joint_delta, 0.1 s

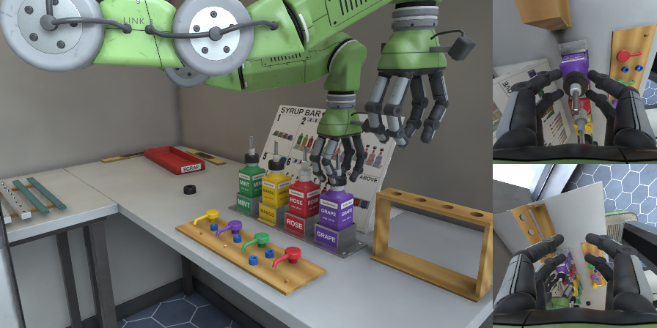R joints 20 -16 90 43 111 159 -84, 472 -339 1100, 0 0 -100, -100 10 0, 32, tips 18 -24 146, 18 24 146, -18 24 146, -18 -24 147. L joints -33 46 -1 52 139 120 170, 563 -116 963, 0 0 -100, -100 3 0, 37, tips 18 26 147, 18 -27 147, -18 -26 147, -18 26 147. Torso joints 835. Base. Camera -41 -700 1220, 51 82 -27, 84 -54 -3

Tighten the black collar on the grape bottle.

R500500500500500500500501t500500500i500501500m500500500r500500500 L500499501500499501489489t500491500i500505500m500505500r500495500 B500500500
